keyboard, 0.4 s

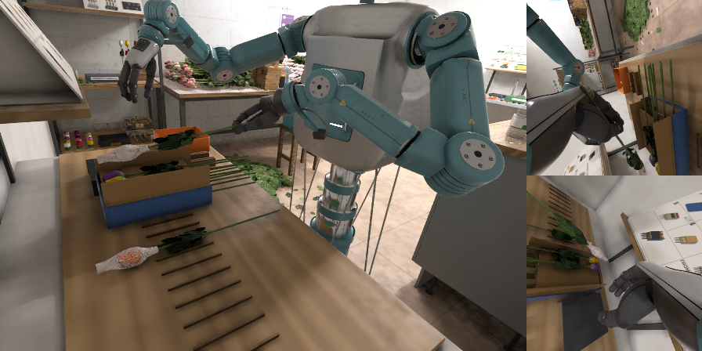R -312 161 771, -14 99 4, -28 0 -96, 41, tips 15 19 125, 21 75 126, 5 75 126. L -43 199 658, -82 55 -17, 20 0 -98, 0, tips 15 -43 123, 21 -51 125, 5 -49 124. Base. Camera 1219, 3 43 90, 100 -7 0

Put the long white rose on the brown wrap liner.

R> x1 L> d9 r12 w20 e17 thumb 0 1 0 index 1 -1 0
